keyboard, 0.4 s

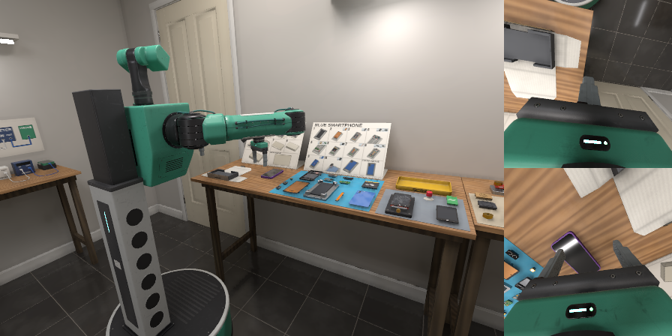R 21 372 1370, 0 100 1, -52 -1 86, 95. L -332 328 1502, 0 100 0, -81 0 58, 0. Base. Camera 449, -2 28 96, 100 7 0

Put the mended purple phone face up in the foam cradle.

R> d45 f16 s3 q16
